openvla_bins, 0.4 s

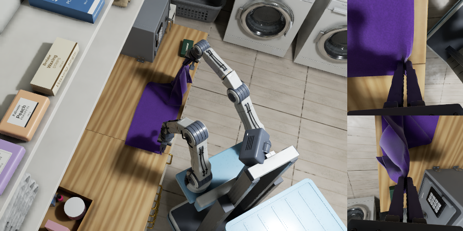R 67 -296 2122, -31 20 93, -90 -38 -22, 5. L -66 196 2126, -18 56 81, 95 31 0, 4. Camera 2822, 8 -47 -88

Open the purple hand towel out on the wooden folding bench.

140 127 112 136 135 124 13 122 123 91 132 131 127 0
